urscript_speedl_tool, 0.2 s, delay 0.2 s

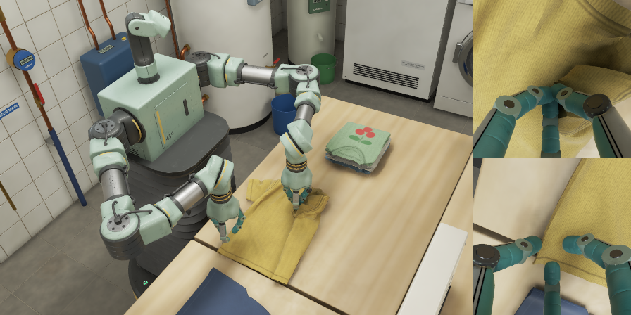R -127 1051 884, 0 100 0, 81 0 -59, 26, tips 0 -21 147, 18 11 147, -18 11 147. L 86 1070 1002, 0 100 0, 94 0 35, 0, tips 0 6 148, 3 -4 146, -8 -7 149. Base. Camera 1900, -6 65 75, 100 9 0

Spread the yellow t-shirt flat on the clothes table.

speedl(in_tool([0.000, 0.000, 0.000, 0.00, 0.00, 0.00]), a=5) # right
rq_move(208) # right
set_thumb([0.000, 0.000, 0.000]) # right
set_index([0.000, 0.000, 0.000]) # right
set_middle([0.000, 0.000, 0.000]) # right
speedl(in_tool([0.027, -0.006, -0.042, 0.00, 0.00, 0.00]), a=5) # left
rq_move(255) # left
set_thumb([0.000, 0.000, 0.000]) # left
set_index([0.000, 0.000, 0.000]) # left
set_middle([0.000, 0.000, 0.000]) # left
set_base([0.000, 0.000, 0.00])
